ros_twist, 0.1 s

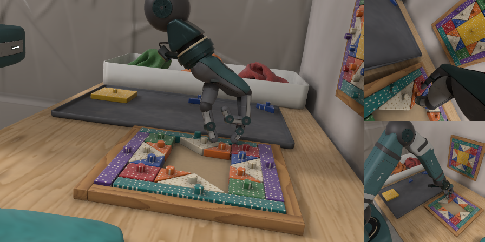R 617 -42 834, 6 -24 -97, 97 23 1, 11, tips 15 28 124, 15 65 125, 6 44 74. Base. Camera 586 -661 1033, -7 96 -28, 99 10 9

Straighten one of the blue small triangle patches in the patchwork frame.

twist: {linear: {x: 0.098, y: -0.104, z: 0.030}, angular: {x: 0.71, y: 0.01, z: -1.07}}
gripper: {position: 0.011}
thumb: {thumb_x: 0.000, thumb_y: 0.000, thumb_z: 0.000}
index: {index_x: 0.000, index_y: 0.000, index_z: 0.000}
middle: {middle_x: 0.000, middle_y: 0.000, middle_z: 0.000}
cmd_vel: {linear: {x: 0.000, y: 0.000}, angular: {z: 0.00}}
